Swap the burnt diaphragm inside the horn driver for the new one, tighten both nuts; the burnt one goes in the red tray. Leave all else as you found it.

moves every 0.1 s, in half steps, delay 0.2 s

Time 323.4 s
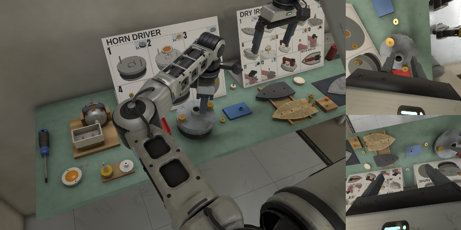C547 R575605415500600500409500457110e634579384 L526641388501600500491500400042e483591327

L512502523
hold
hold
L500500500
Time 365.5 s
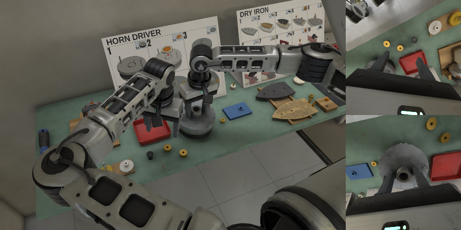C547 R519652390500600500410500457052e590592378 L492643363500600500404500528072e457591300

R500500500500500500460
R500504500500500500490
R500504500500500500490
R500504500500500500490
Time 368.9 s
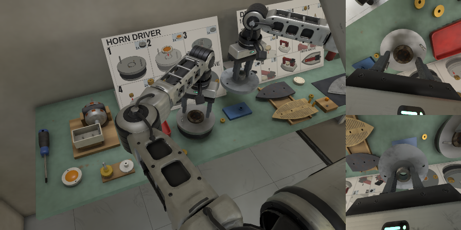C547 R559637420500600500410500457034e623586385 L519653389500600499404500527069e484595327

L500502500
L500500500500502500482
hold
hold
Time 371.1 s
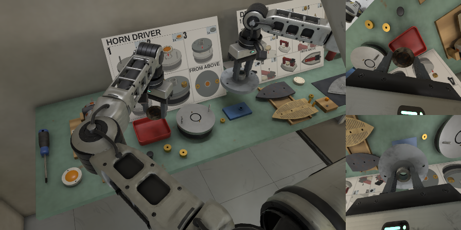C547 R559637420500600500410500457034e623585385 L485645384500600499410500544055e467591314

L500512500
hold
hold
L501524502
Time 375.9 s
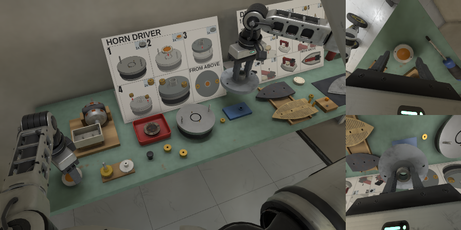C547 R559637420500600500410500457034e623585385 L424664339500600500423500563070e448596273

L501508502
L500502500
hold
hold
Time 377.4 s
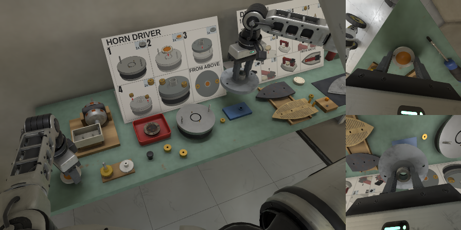C547 R559637420500600500410500457034e623586385 L424663340499600500423499563056e448595273

L553422527499506498500
L575452539500506500500
L591478547500506500500e504488532
L597496549499506498500
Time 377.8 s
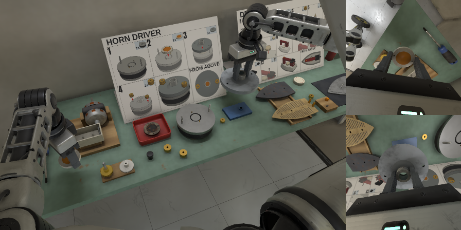C547 R559637420500600500410500457034e623586385 L430644343499600500425500566056e448590273

L599500551502506499500
L599502551502506499500
L597500552500508500500
L595500553500508500500
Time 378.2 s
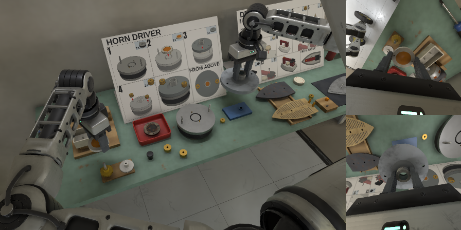C547 R559637420500600500410500457034e623585385 L450642353499600500428500570056e449589281

L596500550500506500500e525500564
L595500549502506499500e529498565
L596500550502508499500e534498565
L597500549499508498500e541502567
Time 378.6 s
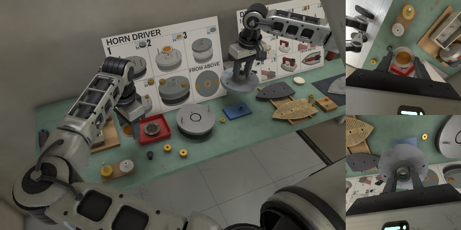C547 R559637420500600500410500457034e623585385 L471642364499600500432500573056e454590294

L599500551500506500500e547498569
L597500552500506500500
L596498550500506500500
L597498549502506499500
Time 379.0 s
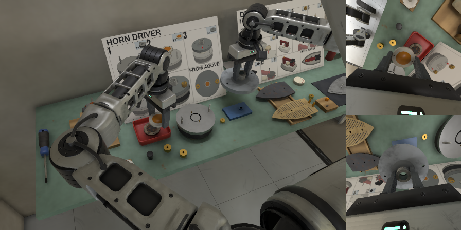C547 R559637420500600500410500457034e623585385 L492642375499600500436500577056e463589309

L595504549502506499500
L577528539
L555550529500504500500
L526556515
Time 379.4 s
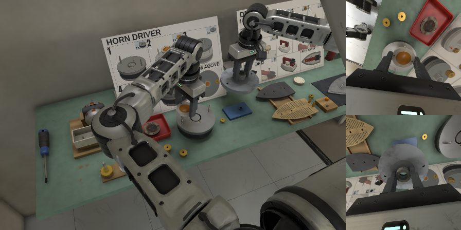C547 R559637420500600500410500457034e623585385 L512642385500600499439500579056e477590323

L509548506503502500500
L500528500
hold
hold
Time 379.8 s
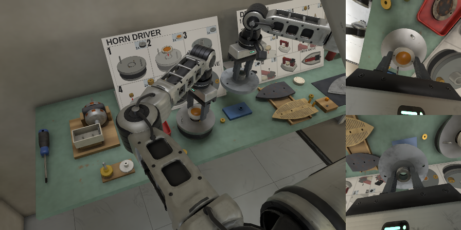C547 R559637420500600500410500457034e623585385 L520653390500600500441500581056e484595327

hold
L500500500
L498502501
L498506501
L498508501e502496503
L500510500
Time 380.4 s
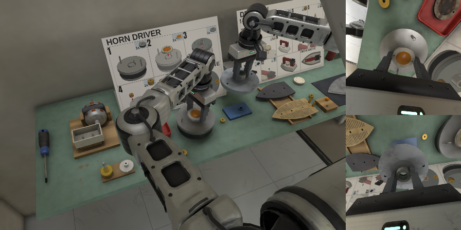C547 R559637420500600500410500457034e623585385 L520654390500600500441499581056e484596327

L500510500
L500512500
L500508500
hold
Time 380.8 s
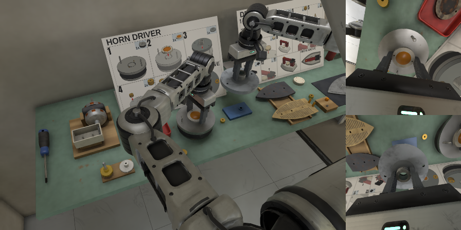C547 R559637420500600500410500457034e623585385 L520656390499600500441499581056e484596327

hold
L500502500499500498514
L500498500499500498509
L500484500
L500464500
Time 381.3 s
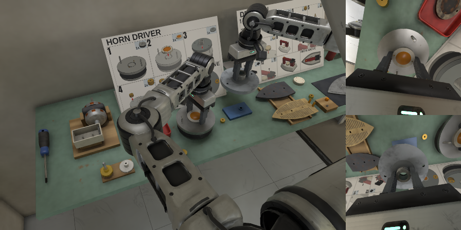C547 R559637420500600500410500457034e623585385 L520657390500600500441500581056e484597327

L499448498
L496442495500494500477
L482448483500464500500
L465460471500432500500
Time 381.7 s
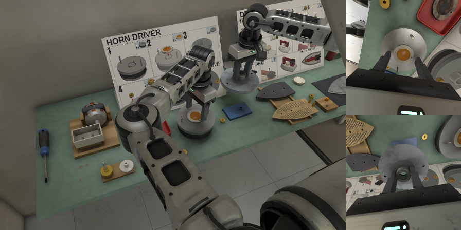C547 R559637420500600500410500457034e623585385 L520650390500600500441500581065e483594327

L453478458498410501500e448490461
R496498498 L448492451498398501500e446492458
R476500485e483500500 L450500450500392500500
R453500468e467496500 L451500452500392500500
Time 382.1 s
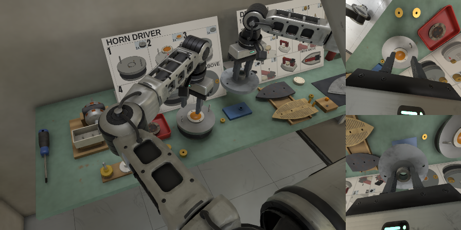C547 R559637420500600500410500457034e623585385 L515642385500600500417500556042e476590322

R431500452e453496498 L449500453500392500500
R421508445e441504495 L447504453499392498500
R412506444e433502491 L444502452499392498500
R412504444 L443504448500398500500
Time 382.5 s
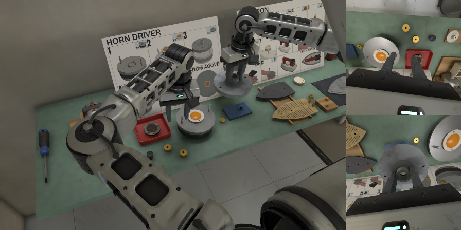C547 R551638414500600500409500458034e617586385 L502642374499600500404500471042e465589312

R415506444 L452512453500422500500
R420506447 L465518464500450500500
R436504458 L481514482497476500500
R456500468
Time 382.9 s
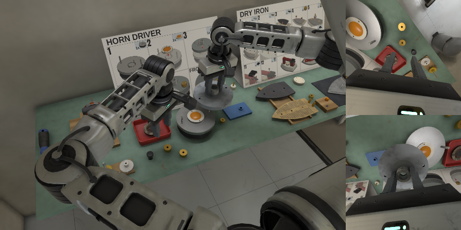C547 R532640402500600500409500457034e601586382 L491643364500600500446500416042e457591300

R478500484 L500500500500500500500
hold
hold
R500496500
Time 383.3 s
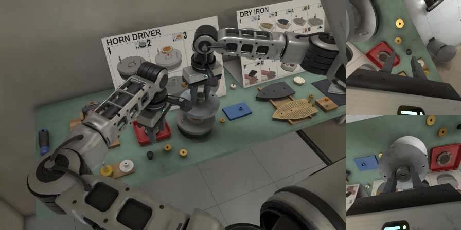C547 R522641395500600500409500458034e592587379 L488645361500600500455500411042e455592297

R499496498
R494496485
R490498473
R490500473
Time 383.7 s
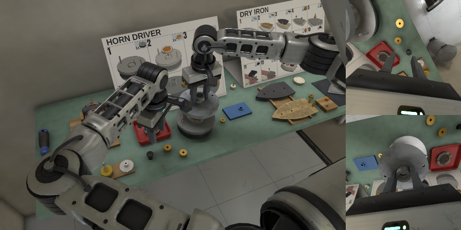C547 R521641394500600500409500458034e592587379 L488645361500600500455500411042e455592297

R494502482
R497508492
R500514497
R502516499
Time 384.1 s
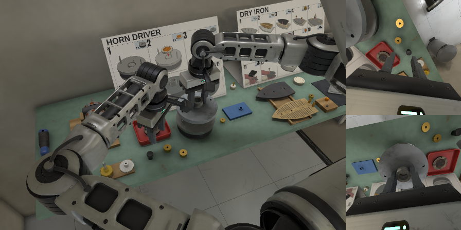C547 R519641390500600500410500457034e591587378 L488645361500600500455500411042e455592297

R500512500
R500508500
R500504500
R502502499
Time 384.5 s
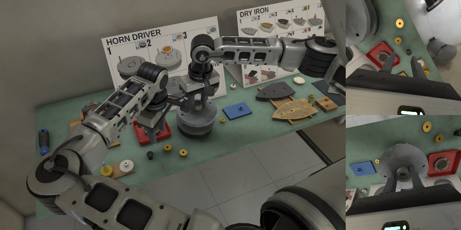C547 R519645390500600500410500457034e591589378 L488645361500600500455500411042e455592297

hold
hold
R500510500
R500524500
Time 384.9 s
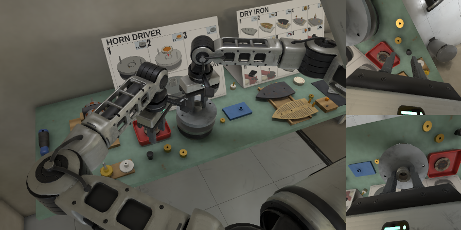C547 R519645390500600500409500458034e591589378 L488645361500600500455500411042e455592297

R499528498
R500522500
R500512500
R500506500500500500518
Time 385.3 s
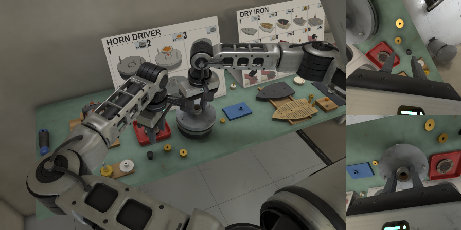C547 R519650390500600500409500458034e591591378 L488645361500600500455500411042e455592297

hold
hold
hold
hold
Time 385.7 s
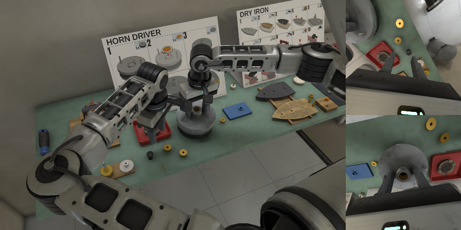C547 R519652390500600500409500458052e591592378 L488645361500600500455500411042e455592297

hold
R500486500
R500472500 L500500500500498500500
R500458500
R504454502500500500540
R516446508500500500540
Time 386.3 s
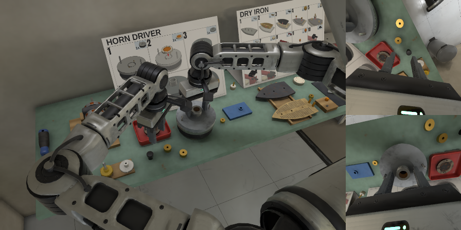C547 R519649390500600500409500458052e591591378 L488645361500600500456500410042e455592297

R536444515500500500540 L504500502
R565460526500500500525 L520508510
R588482536 L535520516
R599492541 L535542516
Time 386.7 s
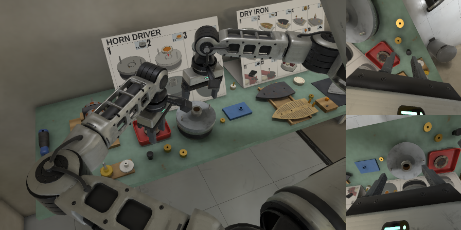C547 R523637391500600500410500457094e595585380 L488645361500600500456500410042e455592297

R600494540 L524560512
R601496537 L512558506
R602498536 L506546501
R602498536 L502526499
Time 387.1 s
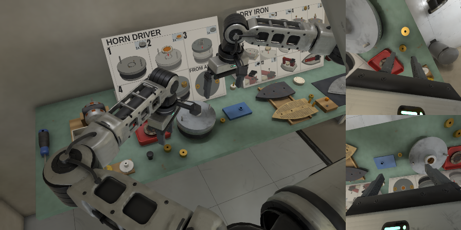C547 R543635399499600500409500458110e614584385 L495653364500600500456500410042e459596302

R599496538
R597496539
R593496537
R577496529
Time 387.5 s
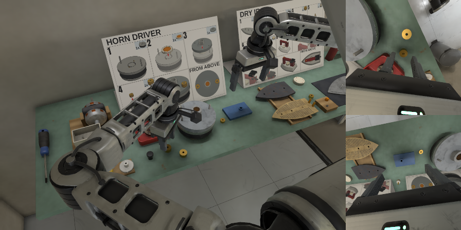C547 R565634407499600500410500457110e633584384 L495659364500600500456500410042e459599302

R558498521
R531498511
hold
R500500500
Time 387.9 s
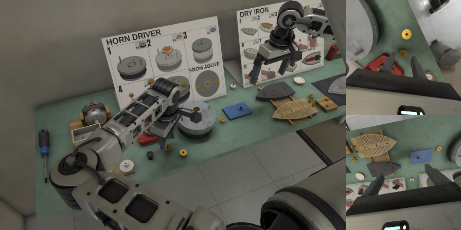C547 R582633413499600500410499457110e646585381 L495659364500600500456500410042e459599302

hold
L500502500
L500520500
L500538497
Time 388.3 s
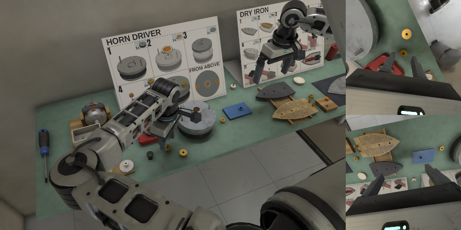C547 R583633414500600500409500457110e647585381 L495659364500600500456500410042e459599302

L500542497
L500536500
L498522501
L498510501
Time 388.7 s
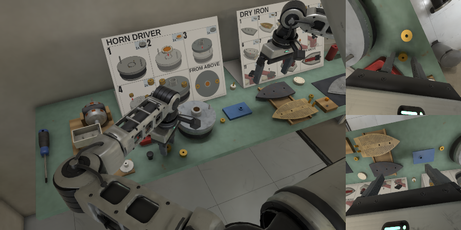C547 R583633414500600500409500458110e647585381 L495666364500600500456500410042e460602302

hold
hold
L500500500500500500469
hold
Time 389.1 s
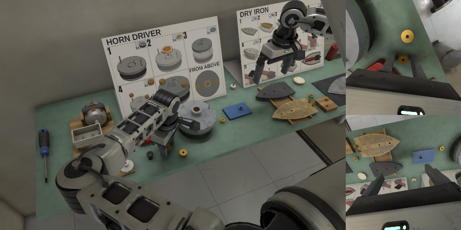C547 R583633414500600500409500458110e647585381 L495669364500600500456500410042e460603302

hold
hold
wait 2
L500474500
L500444500500494500500
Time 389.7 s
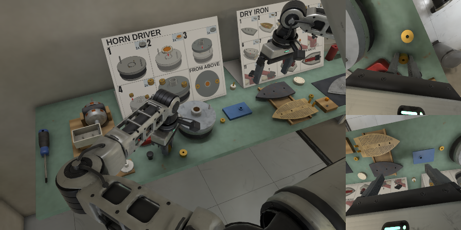C547 R583633414500600500409500457110e647585381 L495669364500600500456500410023e460603302

L500414500500468500500
L506400505500440500500
L519402526500416500500e512460529
L534420552500404500500e533460557
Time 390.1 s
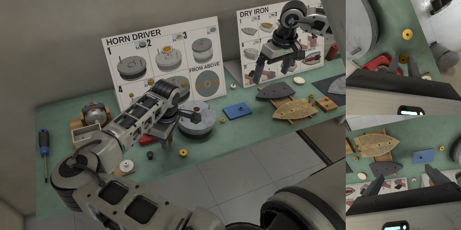C547 R583633414500600500409500457110e647585381 L495658364500600500465500406023e459599302

L545452573498404501500
L551486581500414500500
L541514561502440499500
L524530535503468500500
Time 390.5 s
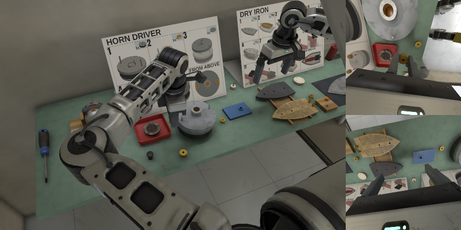C547 R583633414500600500409500458110e647585381 L501642374500600500530500404023e465592312

L506524515501486502500
L501510504500496500500
hold
hold
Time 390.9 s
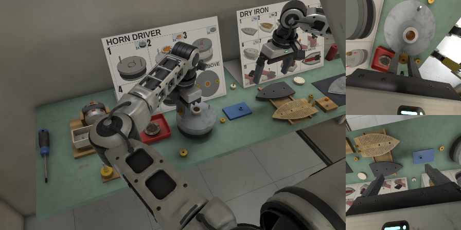C547 R583633414500600500409500457110e647585381 L507645383500600500557500418023e473594320

L500500500
L500502500
L500504500
L500508500
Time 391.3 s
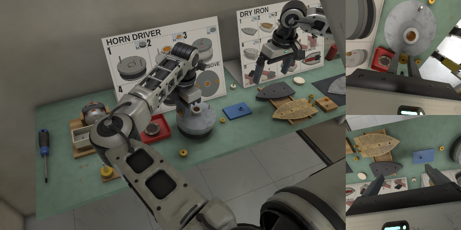C547 R583633414500600500409500457110e647585381 L507646383500600500557500418023e473594320

L500510500
L500510500
L500510500
L500512500
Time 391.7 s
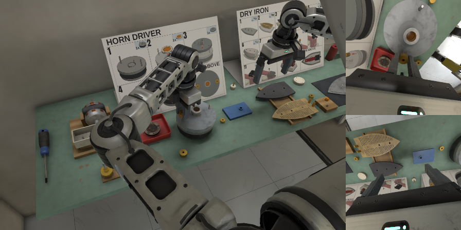C547 R583633414500600500409500457110e647585381 L507647383500600500557500418023e473595320

L500512500
L500510500
L500510500
L500510500
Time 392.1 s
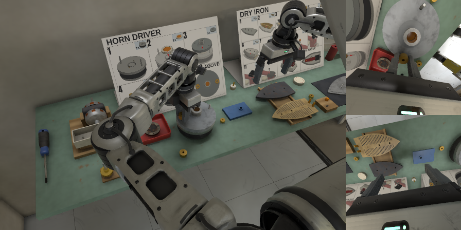C547 R583633414500600500409500457110e647585381 L507650383500600500557500418023e474596319

L498510501
hold
L500504500
hold
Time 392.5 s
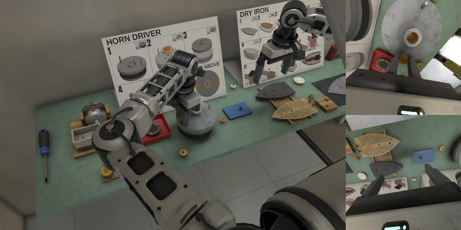C547 R583633414500600500409500457110e647585381 L507651383500600500557500418023e474597319

hold
L500504500500548500500
L498504501500596500500e498490501
L498504501500616500500
L500504500500618500500
L500504500500620500500
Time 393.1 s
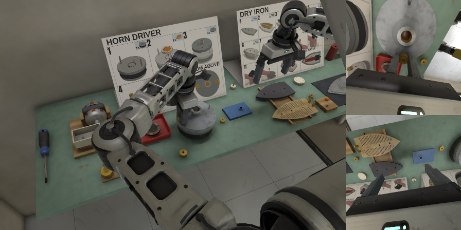C547 R583633414500600500409500457110e647585381 L507651383500600500526500404023e474597319

L500504500500620500500e499494498
L500504500500618500500
L501504502500618500500
L501504502500618500500e500496500
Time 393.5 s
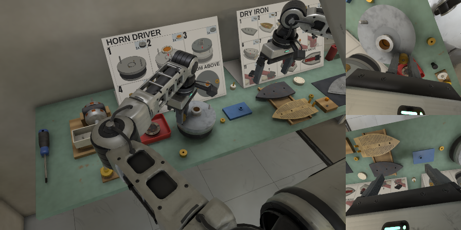C547 R583633414500600500409500458110e647585381 L507651383500600500443500418023e473595319

L501504502500618500500
L500504500500618500500
L500504500500618500500e500492503
L502504499500618500500
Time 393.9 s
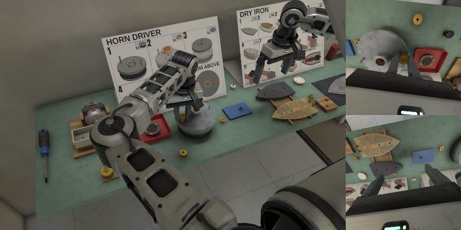C547 R583633414500600500409500457110e647584381 L507652383500600500402500479023e473594319

L502504499500618500500
L502504499498618501500
L502504499498618501500
L502504499500618500500e499496498
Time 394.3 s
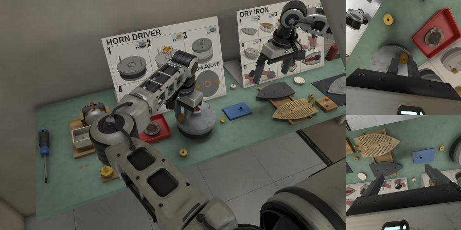C547 R583633414500600500409500458110e647585381 L508652383500600500427500569022e473593319

L502504499500618500500
L500504500500618500500
L500504500500618500500e499498498
L500504500500618500500
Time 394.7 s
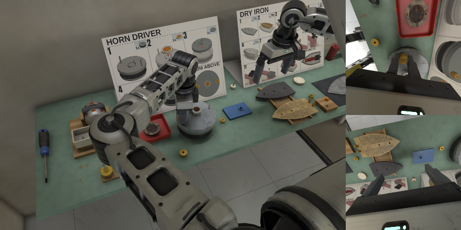C547 R583633414500600500409500458110e647584381 L508652383500600500505500600022e473593320

L500504500500618500500
L500504500500618500500e499498498
L500504500500618500500
L500504500500618500500
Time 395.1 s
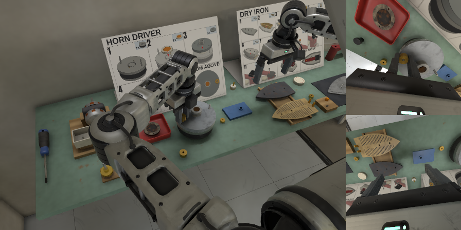C547 R583633414500600500409500457110e647584381 L507652383500600500579500561022e473592320

L500504500500610500500e499498498
L500504500500570500500
L500504500500528500500
hold
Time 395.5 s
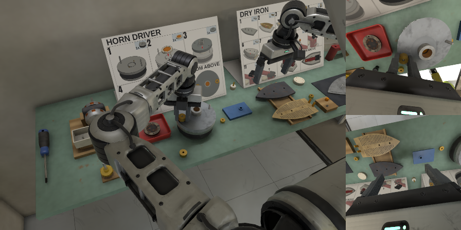C547 R583633414500600500409500457110e647584381 L507652383500600500598500481022e473592320

hold
L500502500500450500515
L501502502500400500514e500500500
L501502502500378500500
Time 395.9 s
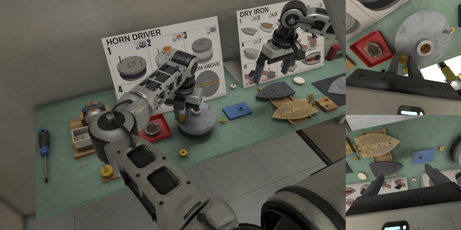C547 R583633414500600500409500458110e647584381 L507652383500600500595500469022e473591320

L500498500500378500500
L500498500500380500500e500500500
L500500500500380500500
L500500500500378500500
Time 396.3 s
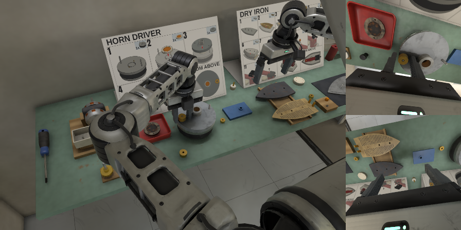C547 R583633414500600500409500458110e647585381 L507652383500600500588500547036e473592320

L500500500500378500500e500502500
L500500500500380500500
L500500500500380500500
L500500500500380500500e501502502
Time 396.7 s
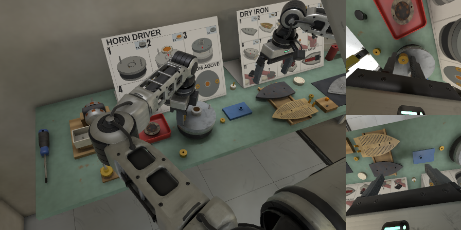C547 R583633414500600500409500458110e647585381 L507652383500600500519500598036e473593319

L500500500500380500500
L500500500500380500500
L500500500499378498500e502500503
L500500500500378500500
